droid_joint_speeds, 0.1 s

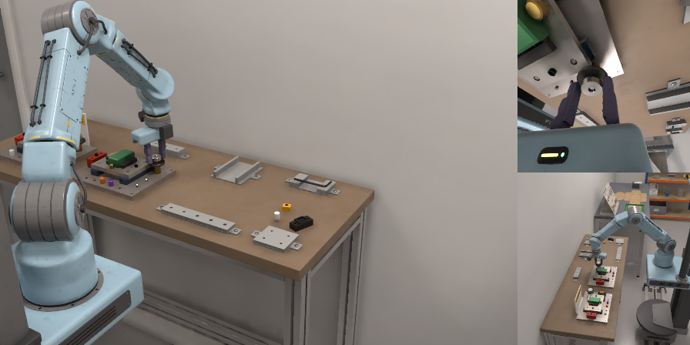R joints -33 42 -26 98 10 53 85, 572 146 64, 0 0 -100, 98 -21 0, 34. Torso joints 529. Base. Camera -611 -850 743, 78 45 -43, 50 -87 0

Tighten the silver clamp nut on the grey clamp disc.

[0.37, -0.06, 0.61, -0.08, -0.45, -0.05, -1.54, 0.53, 0.000, 0.000, 0.000, 0.00]
